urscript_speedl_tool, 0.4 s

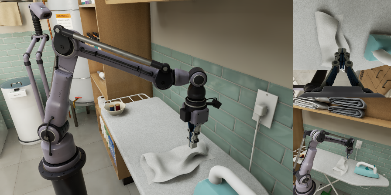R 140 438 563, 0 100 0, 40 0 -92, 0. Camera 1426, -2 42 91, 100 4 0

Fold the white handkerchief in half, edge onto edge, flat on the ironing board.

speedl(in_tool([0.091, 0.007, 0.154, 0.00, 0.00, 0.00]), a=5)
rq_move(255)
